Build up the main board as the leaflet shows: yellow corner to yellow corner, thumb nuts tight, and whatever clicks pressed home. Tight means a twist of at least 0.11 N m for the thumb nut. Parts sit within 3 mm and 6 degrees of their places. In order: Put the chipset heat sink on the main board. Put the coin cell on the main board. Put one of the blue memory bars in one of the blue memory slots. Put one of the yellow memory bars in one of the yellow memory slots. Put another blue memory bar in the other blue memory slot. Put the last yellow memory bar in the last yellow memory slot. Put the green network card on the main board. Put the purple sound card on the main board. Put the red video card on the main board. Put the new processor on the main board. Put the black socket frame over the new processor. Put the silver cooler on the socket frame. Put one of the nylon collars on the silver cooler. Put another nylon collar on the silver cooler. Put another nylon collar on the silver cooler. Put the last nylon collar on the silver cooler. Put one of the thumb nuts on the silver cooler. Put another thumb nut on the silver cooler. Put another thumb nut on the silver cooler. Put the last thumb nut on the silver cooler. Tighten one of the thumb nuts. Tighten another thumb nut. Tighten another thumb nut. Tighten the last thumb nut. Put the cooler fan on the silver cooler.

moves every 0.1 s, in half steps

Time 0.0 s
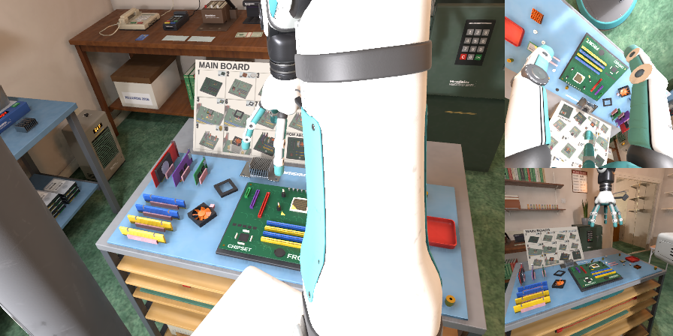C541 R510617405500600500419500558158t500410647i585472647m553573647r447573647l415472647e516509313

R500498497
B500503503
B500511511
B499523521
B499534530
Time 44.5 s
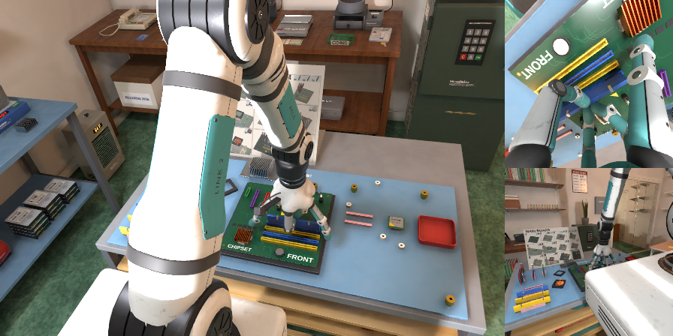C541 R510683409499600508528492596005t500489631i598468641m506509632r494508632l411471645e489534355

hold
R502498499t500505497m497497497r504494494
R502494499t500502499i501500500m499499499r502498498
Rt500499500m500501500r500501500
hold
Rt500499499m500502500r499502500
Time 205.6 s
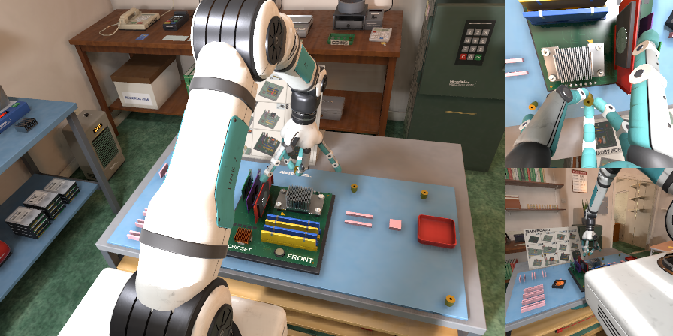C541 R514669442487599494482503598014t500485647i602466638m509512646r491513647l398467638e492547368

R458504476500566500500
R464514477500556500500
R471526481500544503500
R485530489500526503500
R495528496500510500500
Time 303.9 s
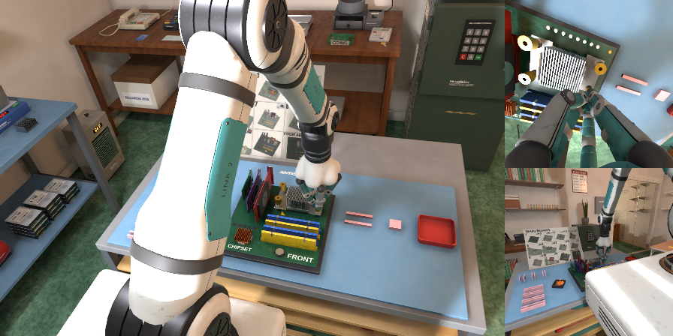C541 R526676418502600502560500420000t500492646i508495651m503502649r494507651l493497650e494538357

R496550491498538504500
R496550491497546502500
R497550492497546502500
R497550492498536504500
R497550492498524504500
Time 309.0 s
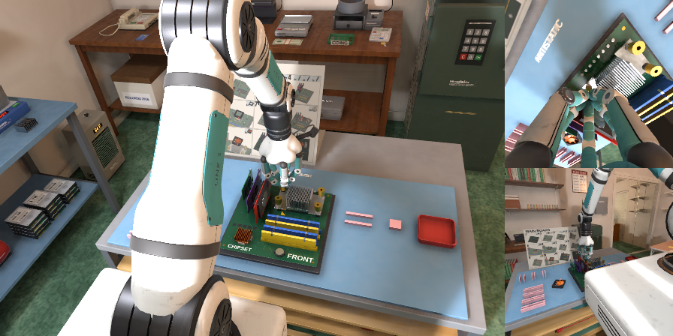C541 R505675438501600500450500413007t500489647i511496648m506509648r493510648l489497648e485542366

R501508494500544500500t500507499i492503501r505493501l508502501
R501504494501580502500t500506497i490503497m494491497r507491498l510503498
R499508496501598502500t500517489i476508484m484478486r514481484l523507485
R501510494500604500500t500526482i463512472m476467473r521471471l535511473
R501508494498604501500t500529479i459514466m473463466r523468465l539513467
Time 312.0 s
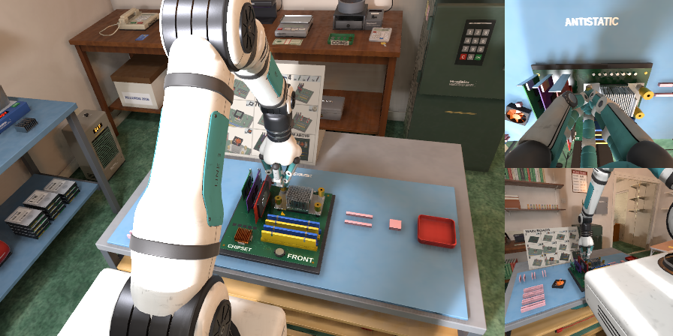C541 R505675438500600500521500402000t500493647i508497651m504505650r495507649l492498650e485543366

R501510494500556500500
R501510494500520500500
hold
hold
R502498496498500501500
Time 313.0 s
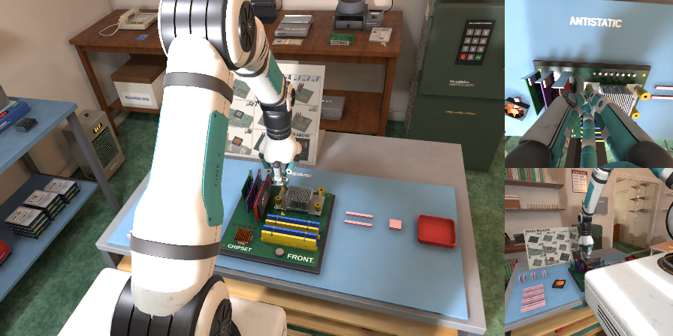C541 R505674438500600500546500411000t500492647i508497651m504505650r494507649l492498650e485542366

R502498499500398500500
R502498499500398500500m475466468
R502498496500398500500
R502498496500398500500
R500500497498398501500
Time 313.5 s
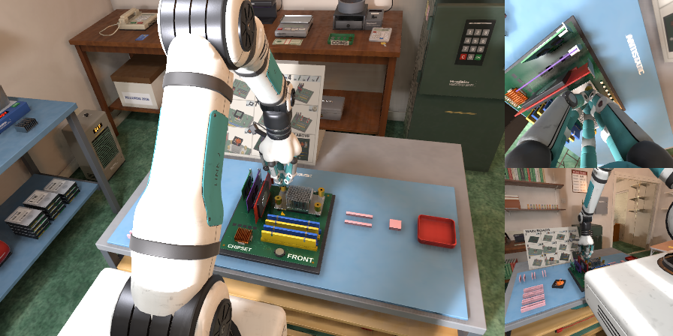C541 R505674438501600500599499487000t500492647i508497651m503505650r494507649l492498650e485542365

R500500497498398501500
R502498499500398500500
R502496499500398500500
R500498497500396500500
R500500497500396500500
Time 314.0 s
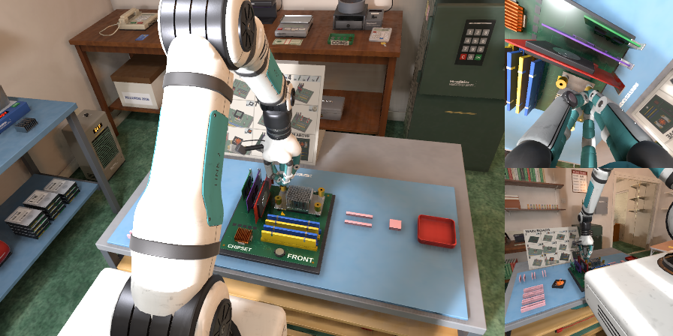C541 R505674438501600500566500575000t500492647i508497651m503505650r494507649l492498650e485542366

R502498499500398500500
R502498499500398500500
R500498497498398501500
R500498497498398501500
R500498497500398500500
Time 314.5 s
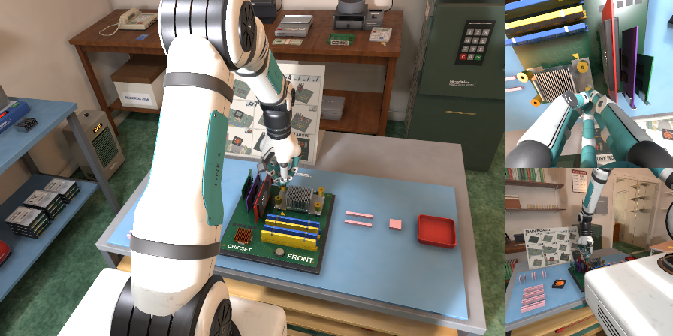C541 R505674438500600499476501597000t500492647i508497651m503505650r494507649l492498650e485542366

R502498496500398500500
R503498498500398500500
R503498498500398500500
R500498497500398500500
R500498497500398500500
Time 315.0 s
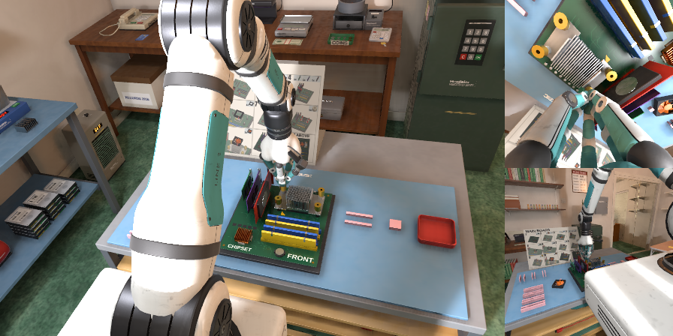C541 R505674438500600500406501535000t500492647i508497651m503505650r494507649l492498650e485542366

R500498497500398500500
R500498497500398500500
R500498497500398500500
R500498497500398500500
R503500498500398500500
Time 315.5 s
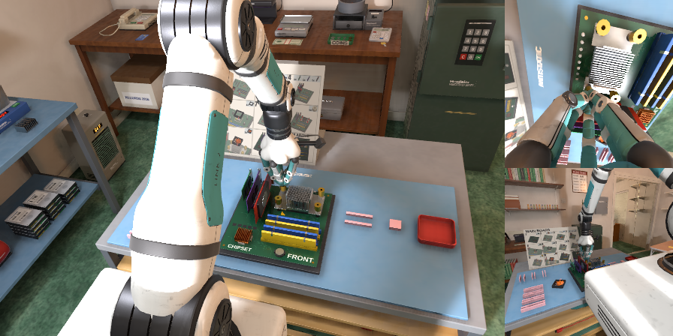C541 R505674438501600500418500443000t500492647i508497651m503505650r494507649l492498650e484542365

R503502498500408500500
R502508496500444500500
R501514494500490500500
R499512496501546502500
R499510496501586502500
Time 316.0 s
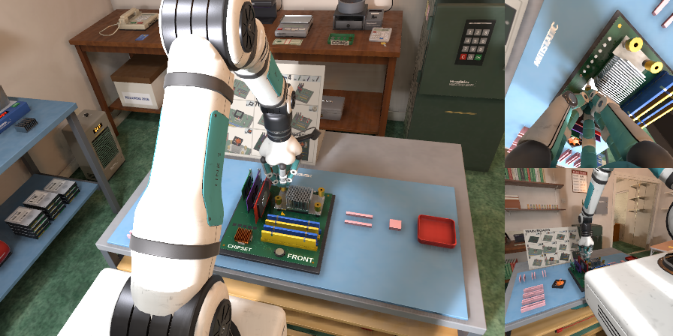C541 R505675438501600501438501421000t500492647i508497651m504505650r495507649l493498649e485542366

R502512496498602501500
R502512496498604501500
R501512494498604501500
R501512494498606501500
R502512496497606500500
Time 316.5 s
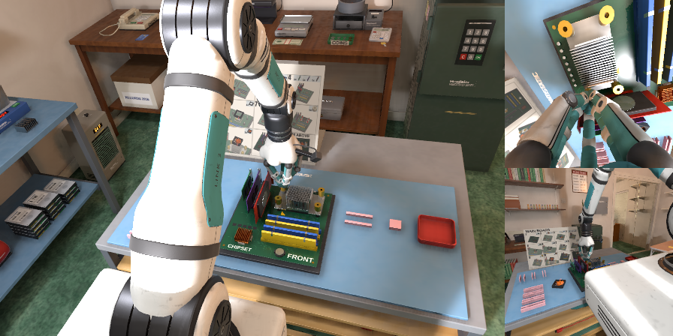C541 R505675438500600501400500505000t500493647i508497651m504505650r495508649l493499649e485543366

R502512496497604500500
R501512494500604500500
R501512494500606500500l537511469
R501512494498606501500
R502512496498604501500
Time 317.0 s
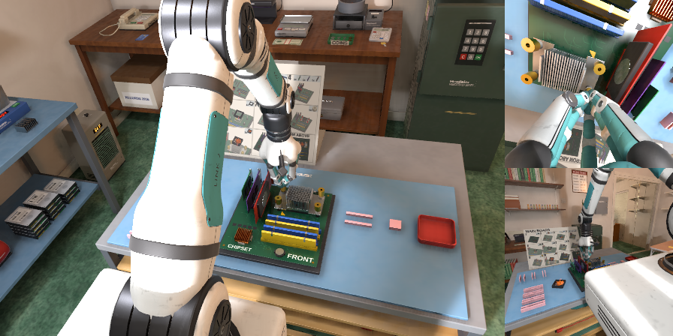C541 R505675438501600500448500585000t500493647i508497651m504505650r495508649l493499649e485543366

R502514496500604503500
R501512494501604502500
R501512494500604500500
R501514494498606501500
R501514494498606501500
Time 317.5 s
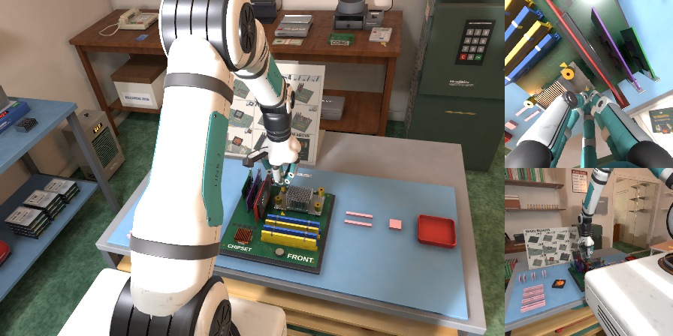C541 R505675438501600500541500591000t500493647i508497651m504505650r495508649l493499649e485543366

R501514494500604500500
R501514494501604502500
R501514494501604502500
R501514494500606500500
R501514494500606500500
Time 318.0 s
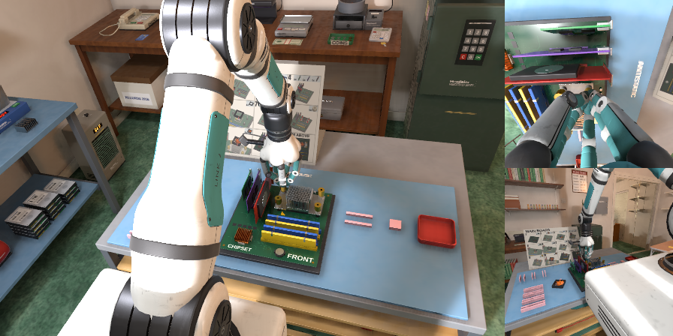C541 R505675438501600500598499518000t500493647i508497651m504505650r495508649l493499649e485543367

R500514493501604502500
R500514493501604502500
R501514494498606501500
R499514496498606501500
R498514494500604500500
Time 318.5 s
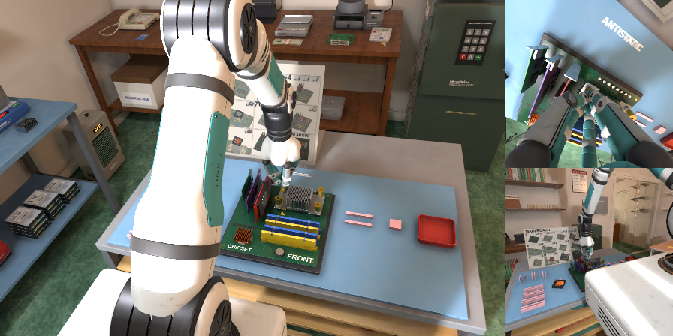C541 R505675438500600500570500429000t500493647i508497651m504505650r495508649l493499649e485543367

R498514494500604500500
R499514496500604500500
R499514496500592500500
R499514496499554498500
hold
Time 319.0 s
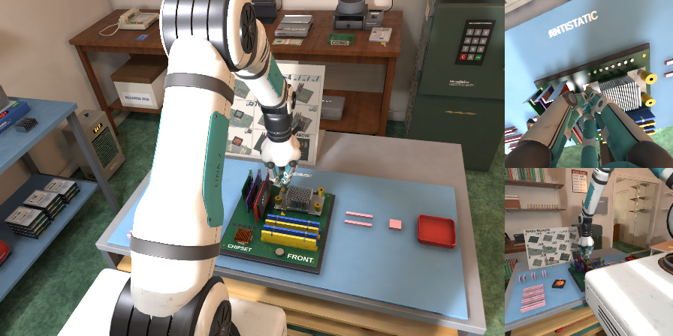C541 R505675438501600501498501400000t500493647i508497651m504505650r495508649l493499649e485543366

R499514496498504501500
hold
hold
R500502497
R500490497499494498500
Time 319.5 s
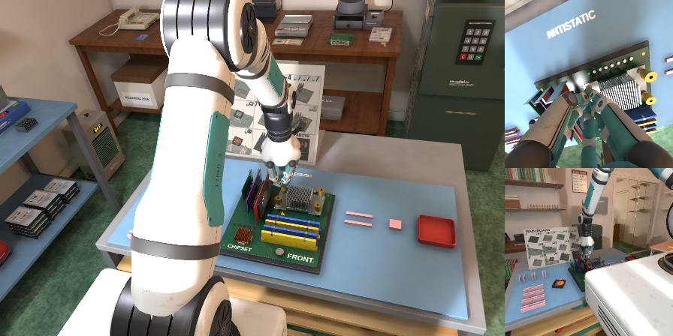C541 R505675438500600500498500400000t500493647i508497651m504505650r495508649l493498649e485543366

R502490499500458500500
R500492497500420500500
R500496497500402500500
R500498497500398500500
R500498497500398500500
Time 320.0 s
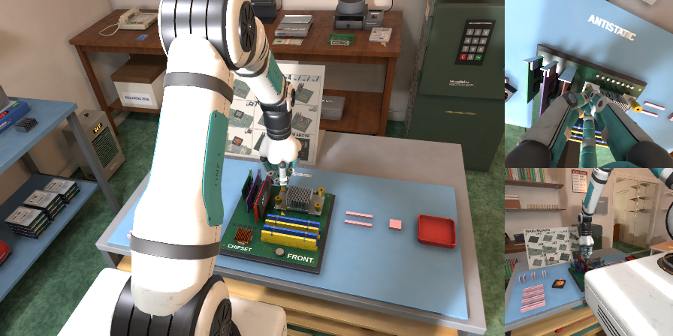C541 R505674438501600500569500428000t500493647i508497651m504505650r495508649l493498650e485542366

R500498497500398500500
R500498497500398500500
R500498497500398500500
R502498496498398501500
R502500496498398501500
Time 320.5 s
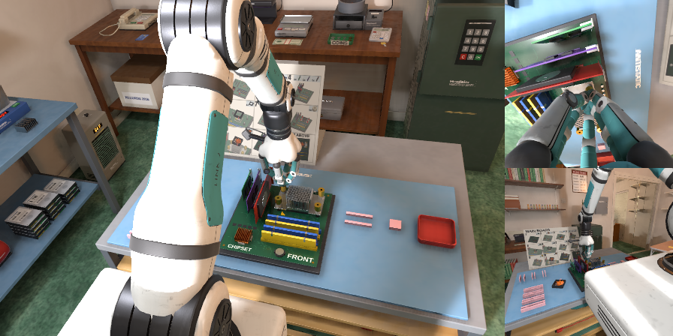C541 R505674438500600500599500516000t500493647i508497651m504505650r495508649l493498650e485542366

R502500499500398500500
R502498499500398500500
R500498497500398500500
R502498499500398500500
R502498499500398500500
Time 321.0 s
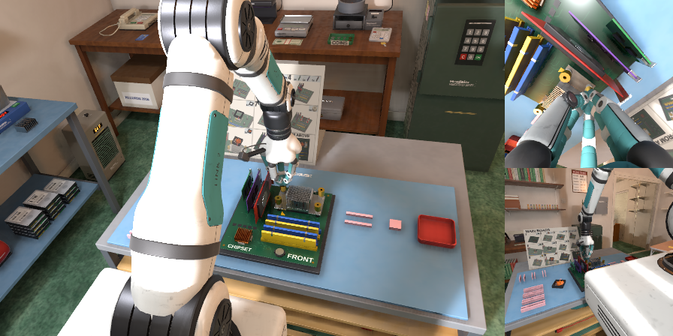C541 R505674438501600500542500591000t500493647i508497651m504505650r495508649l493498650e485542366

R500500497500398500500
R500500497500398500500
R500498497498398501500
R503498498498398501500
R503498498500398500500
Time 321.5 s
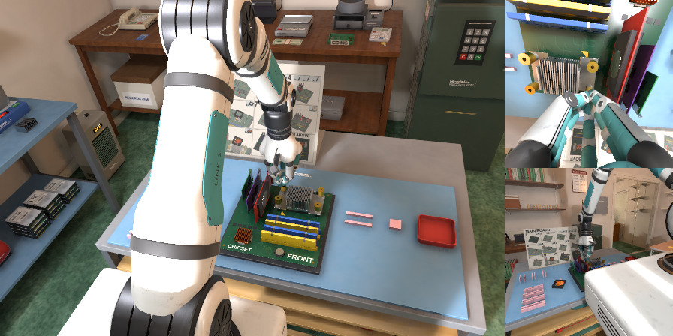C541 R505674438500600500449500586000t500493647i508497651m504505650r495508649l493498650e485542366

R500498497500396500500
R500498497500396500500
R502498499500398500500
R502498499500398500500
R499498498500398500500
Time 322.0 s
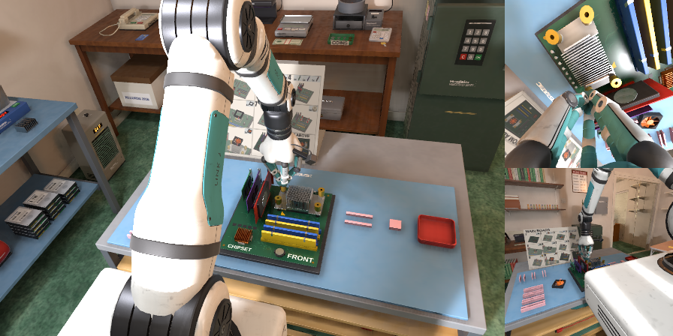C541 R505674438500600499400500506000t500493647i508497651m504505650r495508649l493498650e485542366

R499498498500398500500
R500498497500398500500
R502498496501398502500
R500498497501398502500
R502500499500408500500
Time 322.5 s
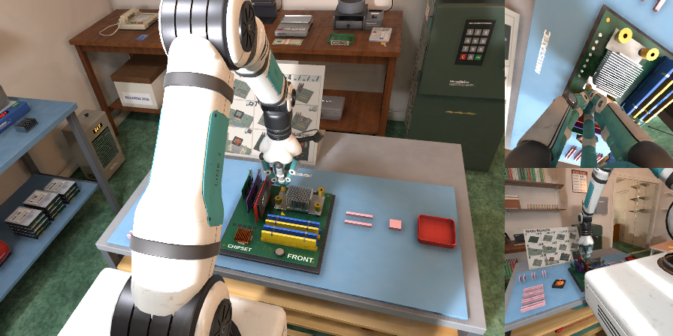C541 R505674438500600500437500422000t500493647i508497651m504505650r495508649l493498650e485542366

R500510497500444500500
R500516497500492500500
R502512496500546500500
R501512494500584500500
R501512494500600500500m475465467
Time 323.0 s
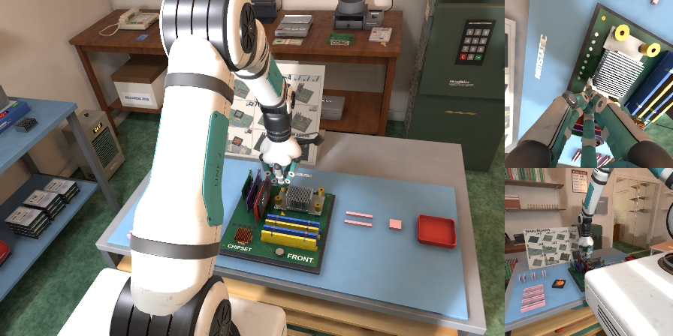C541 R505675438501600500419501441000t500493647i508497651m503505650r494508649l493498650e485543367

R501512494500604500500
R501512494500606503500
R501512494500606503500
R500512493500606500500
R498512494500604500500
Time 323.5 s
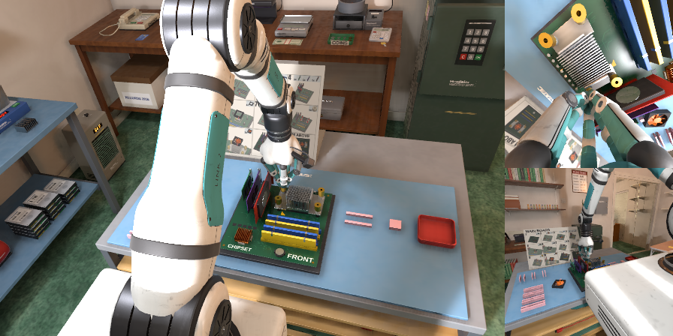C541 R505675438501600500406501534000t500493647i508497651m503505650r494508649l493498650e485543367

R498512494498604501500
R501512494500604503500
R500512493500604500500
R500512493500606500500
R499510496500606500500
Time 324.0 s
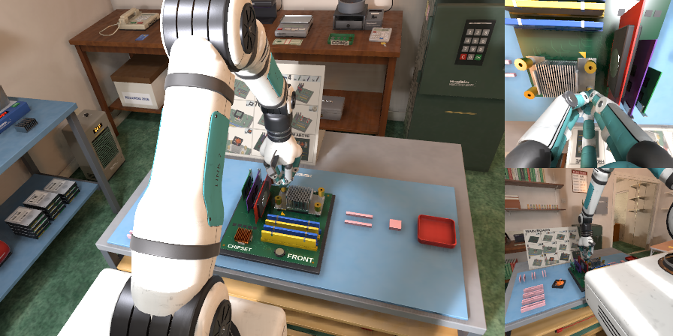C541 R505675438500600500474500597000t500493647i508497651m503505650r494508649l493498650e485543367

R499510496500604500500
R499510496500604500500
R499510496500606500500
R499512496500606500500
R499512496500604500500
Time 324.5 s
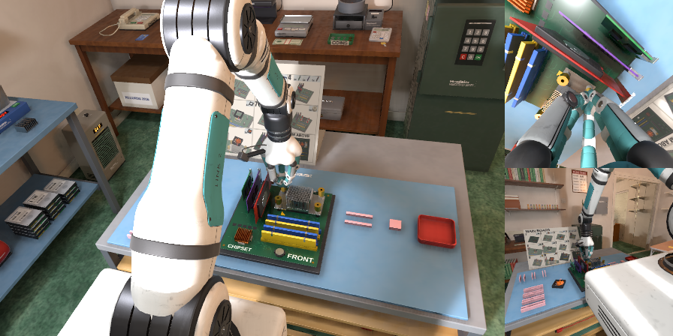C541 R505675438500600500565500576000t500493647i507497650m503505650r494508649l493498650e485543367

R499512496500604500500
R500512497500604500500
R502512496500606500500
R501512494500606500500
R499512496500604500500
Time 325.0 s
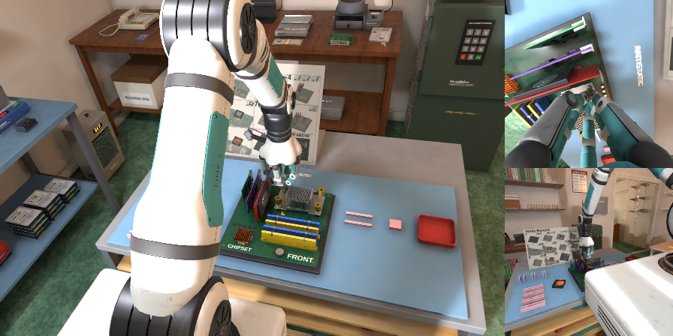C541 R505675438500600500599500489000t500493647i507497650m503505650r494508649l493498650e485543367

R499512496500604500500
R502512496500606500500
R502512496498606501500
R501512494498604501500
R501512494498604501500
